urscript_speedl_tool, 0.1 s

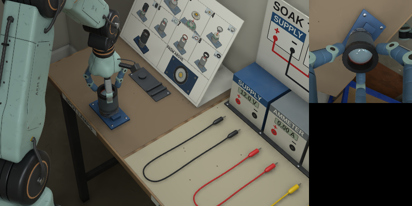R -133 1070 1037, 0 100 0, -75 0 -66, 57, tips 0 -37 146, 32 18 146, -31 19 147. Base. Camera 1169, 0 73 68, 100 0 0

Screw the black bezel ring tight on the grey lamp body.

speedl(in_tool([0.000, 0.000, 0.000, 0.00, 0.00, 1.70]), a=5)
rq_move(180)
set_thumb([0.000, 0.036, -0.005])
set_index([-0.016, -0.009, -0.009])
set_middle([0.009, -0.012, -0.009])
set_base([0.000, 0.000, 0.00])
